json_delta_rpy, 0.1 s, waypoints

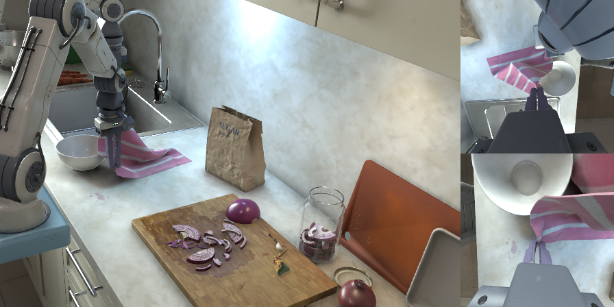R 592 79 66, 3 0 -100, 100 7 3, 8. L 629 187 217, 0 0 -100, -100 -3 0, 2. Camera 106 -1168 780, 51 73 -45, 84 -54 8

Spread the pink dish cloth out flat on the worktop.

{"right": {"position": {"x": 34.5, "y": -30.8, "z": 64.1}, "rotation": {"roll": -0.4, "pitch": -4.9, "yaw": -8.8}}, "left": {"position": {"x": 56.2, "y": 6.3, "z": 53.2}, "rotation": {"roll": -0.4, "pitch": -5.4, "yaw": -8.2}, "grip": 0.01}}
